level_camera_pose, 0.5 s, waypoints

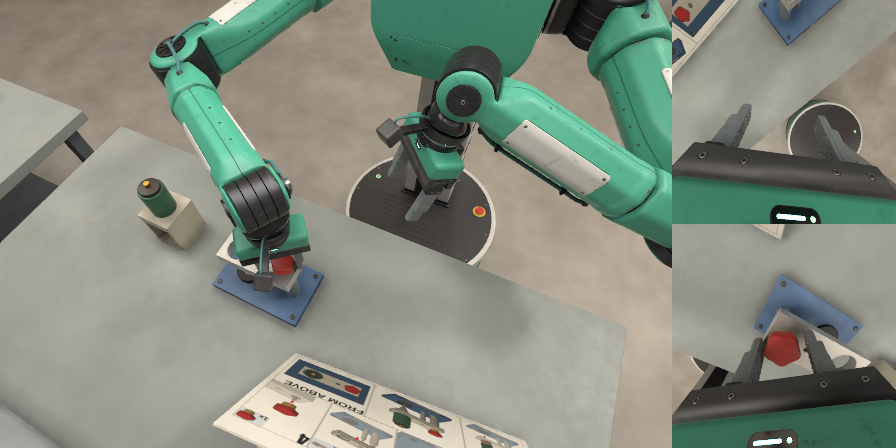R -130 636 302, 0 100 1, -97 0 -23, 50. L 83 534 381, -29 95 -8, -24 0 97, 80. Base. Camera 776, -5 85 52, 100 5 0
R467659326500600501403500477050 L521634345471595492476500597080 B500500500

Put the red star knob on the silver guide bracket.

R467659326500600501475501403050
